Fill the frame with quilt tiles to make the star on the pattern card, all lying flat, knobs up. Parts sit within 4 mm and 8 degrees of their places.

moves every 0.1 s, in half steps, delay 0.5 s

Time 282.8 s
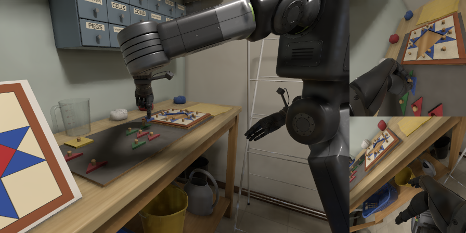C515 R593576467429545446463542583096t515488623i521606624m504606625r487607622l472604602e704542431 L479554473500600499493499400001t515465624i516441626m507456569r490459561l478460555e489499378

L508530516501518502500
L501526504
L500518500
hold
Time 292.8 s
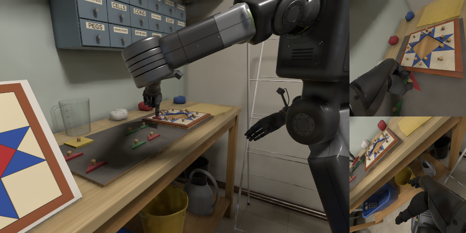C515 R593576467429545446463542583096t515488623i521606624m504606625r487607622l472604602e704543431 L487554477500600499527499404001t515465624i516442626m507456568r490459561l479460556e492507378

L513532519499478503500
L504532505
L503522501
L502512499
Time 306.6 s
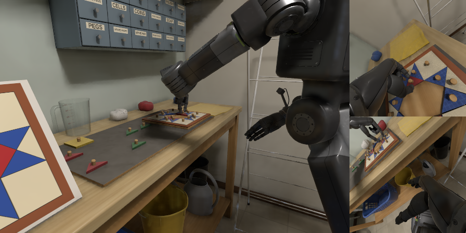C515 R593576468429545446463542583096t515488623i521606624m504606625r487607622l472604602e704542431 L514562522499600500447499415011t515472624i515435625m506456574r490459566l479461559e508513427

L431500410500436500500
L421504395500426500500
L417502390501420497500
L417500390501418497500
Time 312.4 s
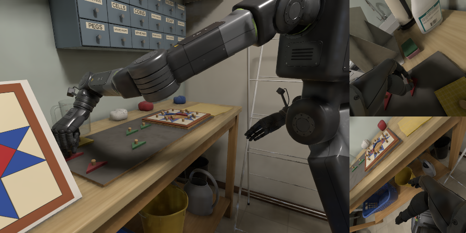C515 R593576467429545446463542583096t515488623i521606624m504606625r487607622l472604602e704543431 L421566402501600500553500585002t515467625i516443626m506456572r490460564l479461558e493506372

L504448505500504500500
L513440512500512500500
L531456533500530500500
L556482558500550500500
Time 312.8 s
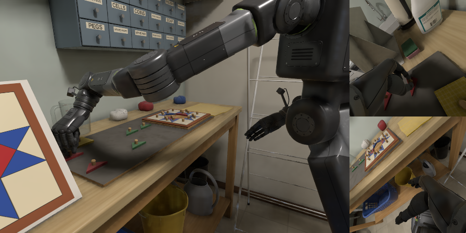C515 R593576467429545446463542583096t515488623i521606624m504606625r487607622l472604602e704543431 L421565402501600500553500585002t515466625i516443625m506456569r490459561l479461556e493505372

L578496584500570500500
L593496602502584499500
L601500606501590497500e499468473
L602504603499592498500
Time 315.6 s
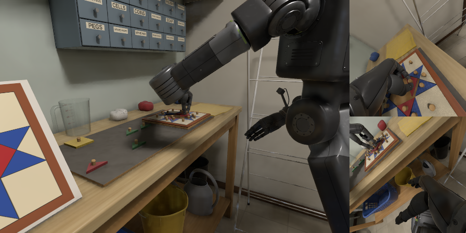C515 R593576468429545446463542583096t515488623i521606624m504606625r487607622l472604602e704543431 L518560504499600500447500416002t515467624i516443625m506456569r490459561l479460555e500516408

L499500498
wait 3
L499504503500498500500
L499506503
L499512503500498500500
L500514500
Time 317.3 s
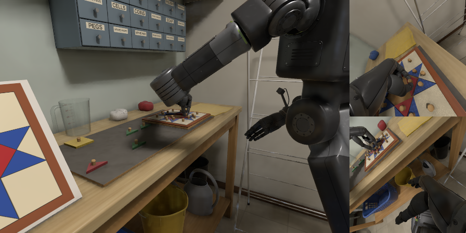C515 R593576468429545446463542583096t515488623i521606624m504606625r487607622l472604602e704543431 L517563504499600500448500415002t515466624i516443625m506456569r490459561l479460555e501517408

Lt500502500i500498500
Lt500503500i499497500
L500502500t500503500i499496500
Lt500501500
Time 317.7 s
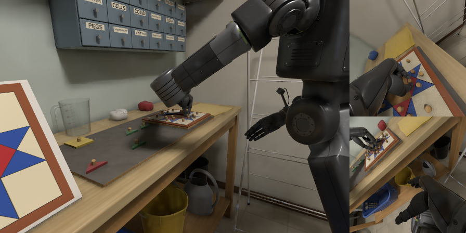C515 R593576468429545446463542583096t515488623i521606624m504606625r487607622l472604602e704543431 L518563503499600500448500415003t515467624i516442626m506456568r490459561l479460555e501517407

Li500496500m500500502r500500502l500500501
Li500496500
hold
hold
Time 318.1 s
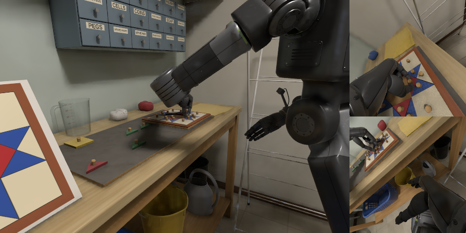C515 R593576468429545446463542583096t515488623i521606624m504606625r487607622l472604602e704543431 L518563503499600500448500415007t514470624i515440626m506456568r490459561l479460555e501517407

hold
hold
hold
L501500502
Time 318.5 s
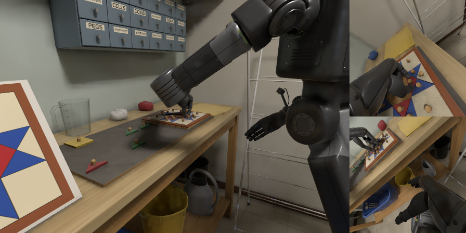C515 R593576468429545446463542583096t515488623i521606624m504606625r487607622l472604602e704543431 L518563503499600500448500415009t514470624i516435625m506456570r490459562l479460556e501517407

L501498502
L501496502m500500501r500501501l500501501
L500496500t501501500m500500502r500500502l500500502
Ll500500502
Lm500500502r500500502
hold
Lm500500502l501501501
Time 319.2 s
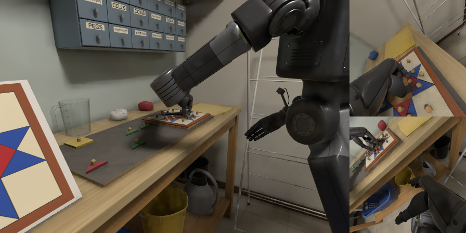C515 R593576468429545446463542583096t515488623i521606624m504606625r487607622l472604602e704543431 L518563503499600500448500415009t514470624i516435625m506456571r490459563l478460557e501517408

Lr500501501
L500498500
L500488500
L499474496500498500500
L495462491500496500500
L482464475500488500500
L466478449500476500500
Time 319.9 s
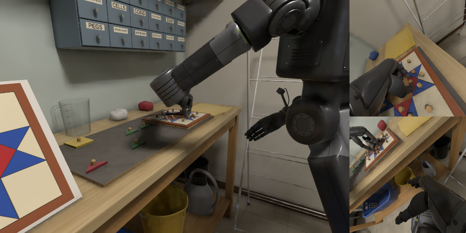C515 R593576468429545446463542583096t515488623i521606624m504606625r487607622l472604602e704543431 L518562503499600500448500415010t515471624i515435626m507456574r490460566l479461559e501517408

L449494419498464501500
L437500398500456500500
L429504383500450500500
L427508378499446498500
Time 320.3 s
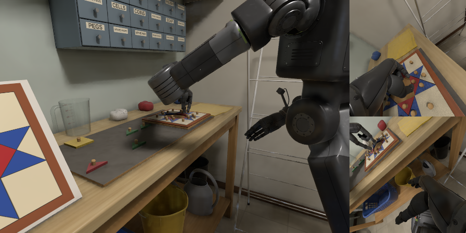C515 R593576468429544446463542583096t515488623i521606624m504606625r487607622l472604602e704543431 L517556501499600500451500413010t515471624i515435626m507456574r490460566l479461559e498514405

L429506381499448498500
L426506385498448501500
L427504388498448501500
L432502395500452500500
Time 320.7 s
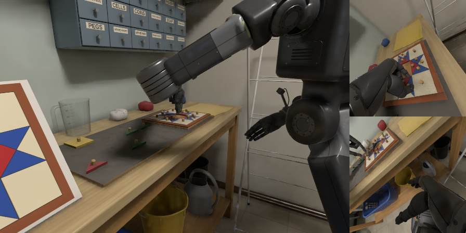C515 R593576468429544446463542583096t515488623i521606624m504606625r487607622l472604602e704543431 L504555481499600500479500402010t515471624i515435626m507456574r490460566l479461559e492508381

L434502396500454500500e497328491
L436502396499452498500e511372494
L432498391499448498500e523412475
L432500384499446498500e526436467
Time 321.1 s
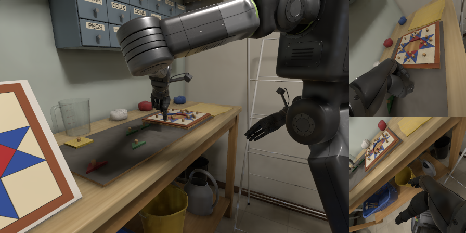C515 R593576467429545446463542583096t515488623i521606624m504606625r487607622l472604602e704543431 L489556457499600500516500401010t515471624i515435626m507456574r490460566l479461559e489484359

L430500381500446500500
L429500381498446501500
L427500384498446501500
L427500384497446499500
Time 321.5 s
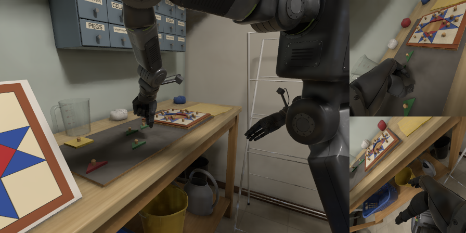C515 R593576468429545446463542583096t515488623i521606624m504606625r487607622l472604602e704543431 L476555436499600500548500412010t515471624i515435626m507456574r490460566l479461559e490455356

L430500385500448500500
L436502396498452501500
L446506416498462501500
L465518447498474501500
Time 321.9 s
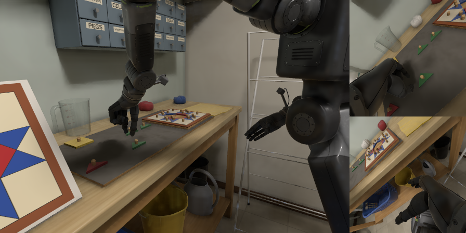C515 R593576467429545446463542583096t515488623i521606624m504606625r487607622l472604602e704542431 L461555411500600500577500436010t515471624i515435626m507456574r490460566l479461559e496447349

L481528473500486500500
L493526494
L497516499
L501508502498500501500
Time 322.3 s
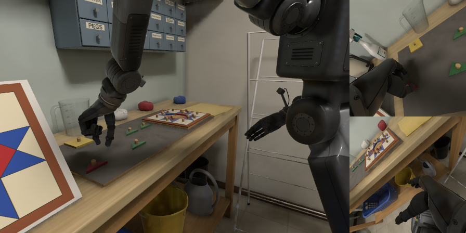C515 R593576467429545446463542583096t515488623i521606624m504606625r487607622l472604602e704542431 L448555390500600500594500465010t515471624i515435626m507456574r490460566l479461559e499444345

hold
hold
hold
hold
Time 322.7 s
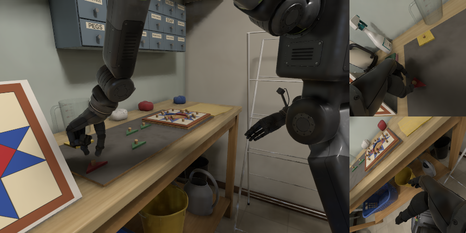C515 R593576467429545446463542583096t515488623i521606624m504606625r487607622l472604602e704542431 L446560386501600500596499471010t515471624i515435626m507456574r490460566l479461559e498448345

hold
L504500505
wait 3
L499512503
L499524503
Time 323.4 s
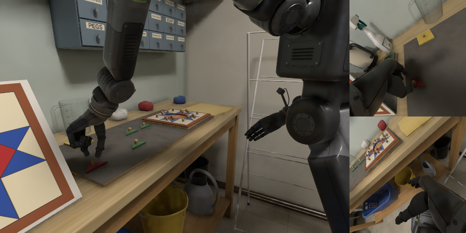C515 R593576467429545446463542583096t515488623i521606624m504606625r487607622l472604602e704542431 L446560386500600499596499471010t515471624i515435626m507456574r490460566l479461559e498448345

L499528503
L501526502
L501518502
L501512502
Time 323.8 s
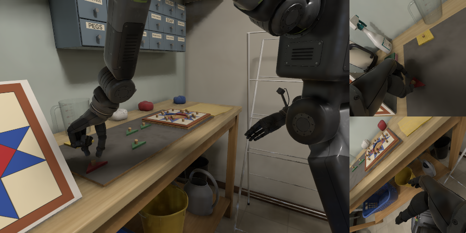C515 R593576467429545446463542583096t515488623i521606624m504606625r487607622l472604602e704542431 L446560387500600499596499471010t515471624i515435626m507456574r490460566l479461559e498448345

hold
hold
hold
Lt500497501i500505500
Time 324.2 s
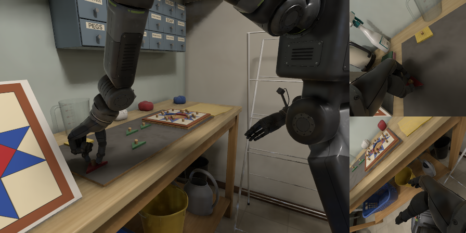C515 R593576467429545446463542583096t515488623i521606624m504606625r487607622l472604602e704542431 L446566387500600499596499471010t515471624i515435626m507456574r490460566l479461559e496453345

hold
Lt499496500i500506500
Lt500494500i501506500
Li501506500
Lt500497500i501506500
Lt500496498i500505498m500500499
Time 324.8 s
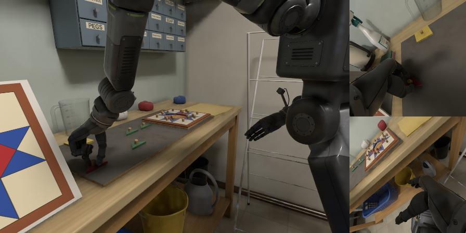C515 R593576467429545446463542583096t515488623i521606624m504606625r487607622l472604602e704542431 L446566387500600499596499471008t515470624i515437626m507456574r490460566l479461559e496453345

Li501505497m500500497r500500498l500499498
Lt500494498i501506498r500500497l500500497
Lm500500497
Lt500502501i499497501m500500502r500500502l500500502
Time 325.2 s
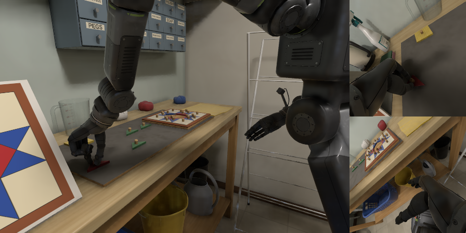C515 R593576467429545446463542583096t515488623i521606624m504606625r487607622l472604602e704542431 L446566387500600499596499471002t515466625i516442626m506456574r490460566l479461559e496453345

Lt500505501i499492501r500500502l500500502
Lt500510501i498487501
Lr499500501l500500501
hold
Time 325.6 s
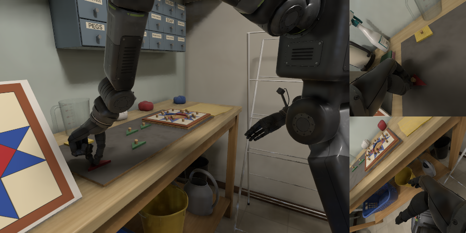C515 R593576467429545446463542583096t515488623i521606624m504606625r487607622l472604602e704542431 L446566387500600499596499471000t515461623i517448624m507456572r491460564l479461557e496453345

hold
hold
hold
hold
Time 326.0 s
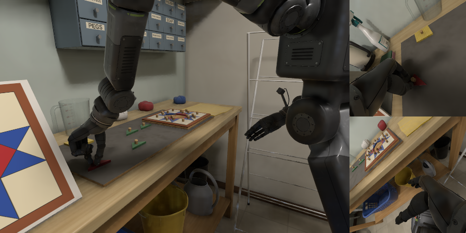C515 R593576467429545446463542583096t515488623i521606624m504606625r487607622l472604602e704542431 L446566387500600499596499471006t515468624i515439626m507456574r491460565l479461559e496453345

hold
L501498502
L500496500
L500488500
L501480502
L501474502
L501474502
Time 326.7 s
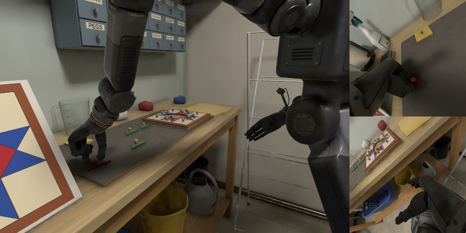C515 R593576467429545446463542583096t515488623i521606624m504606625r487607622l472604602e704542431 L445566387500600499596499471011t515471624i515435626m507456574r490460566l478461560e496453345

L501478502
L503488501
L501494502
hold
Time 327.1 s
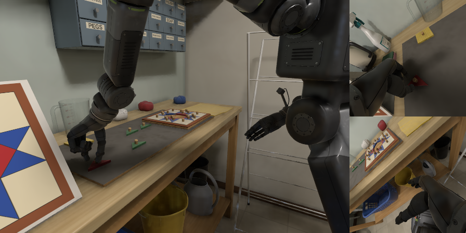C515 R593576467429545446463542583096t515488623i521606624m504606625r487607622l472604602e704542431 L445562386500600499596500471011t515471624i515435626m507456574r490460566l478461560e497450345

hold
hold
L503500508
L507500512
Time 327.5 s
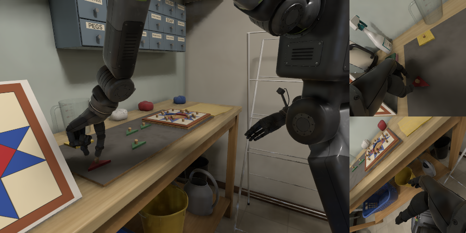C515 R593576467429545446463542583096t515488623i521606624m504606625r487607622l472604602e704542431 L445559386500600499596499471011t515471624i515435626m507456574r490460566l478461560e498447345

L508502516
L508506516
L507516512
L505526507
L501530504
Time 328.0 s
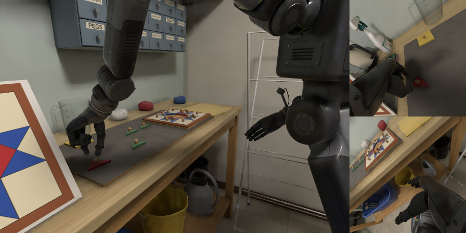C515 R593576467429545446463542583096t515488623i521606624m504606625r487607622l472604602e704542431 L446559387500600499596500471011t515471624i515435626m507456574r490460566l478461560e498447345

L501526502
L499518503
L501512502
hold
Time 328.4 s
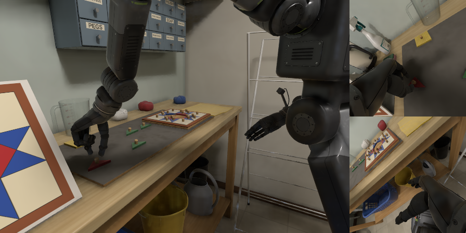C515 R593576467429545446463542583096t515488623i521606624m504606625r487607622l472604602e704542431 L447562389500600499596499471011t515471624i515435626m507456574r490460566l478461560e497450346

hold
L501500502
Lt500494500i501507500
hold
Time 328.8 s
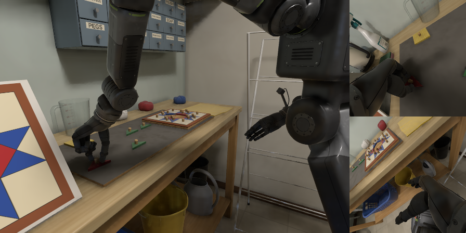C515 R593576467429545446463542583096t515488623i521606624m504606625r487607622l472604602e704542431 L447566390500600499596499471011t515471624i515435626m507456574r490460566l478461560e496453346

Li501507500
Lt500495500i501507500
Lt500498499i500504499
Lt501496498i501506497m500501498r500499498l500500498
Li501505497m500500497r500500497l501500497
Lt501494499m500500497
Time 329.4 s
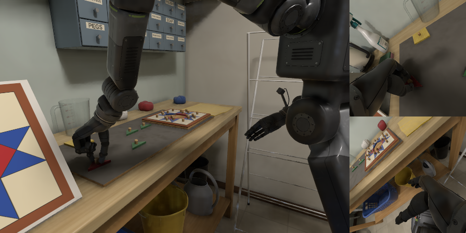C515 R593576467429545446463542583096t515488623i521606624m504606625r487607622l472604602e704542431 L447566390500600499596499471003t515467625i516441626m507456574r490460566l478461560e496453346

Lt500496499m500500497r500500497l501499498
hold
hold
L501486502m500500499r500499499l500500499
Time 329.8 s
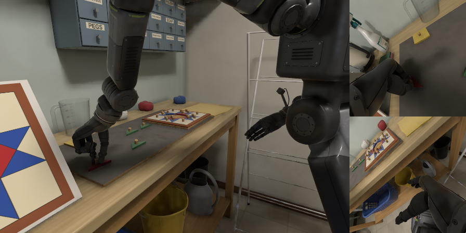C515 R593576467429545446463542583096t515488623i521606624m504606625r487607622l472604602e704542431 L447566390500600499596499471002t515467624i516444626m507456573r490460565l478461559e496453346

L501470504
L503450508
L508444516
L518456544500498500500
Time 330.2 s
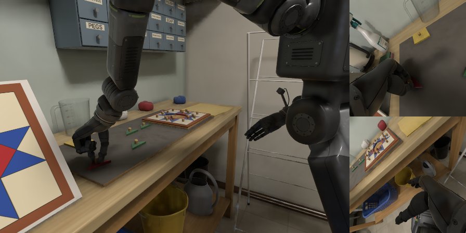C515 R593576467429545446463542583096t515488623i521606624m504606625r487607622l472604602e704542431 L447566390500600499596499471002t515466624i516443625m507456569r490460562l479460556e496453346

L530478576
L541496606500498500500
L547500621500496500500
L555500631500496500500
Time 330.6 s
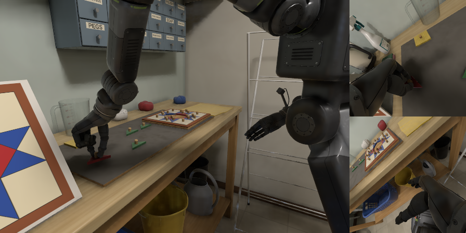C515 R593576467429545446463542583096t515488623i521606624m504606625r487607622l472604602e704542431 L447558390500600499596500471002t515466624i516443625m507456569r490459561l479460555e498446345

L557500630500496500500
L553502632500496500500
L550504631500496500500
L548500631500496500500
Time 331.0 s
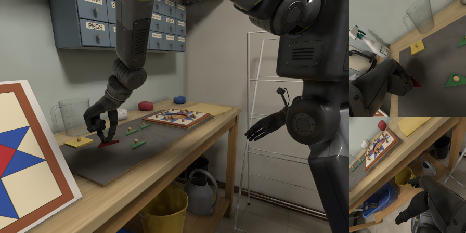C515 R593576467429545446463542583096t515488623i521606624m504606625r487607622l472604602e704542431 L453554407500600499596500472002t515466624i516443625m507456569r490459561l479460555e495451349

L550498631500496500500t501495499i500503499m500500499
L552498634500496500500
L552500634500496500500
L549500633501496502500
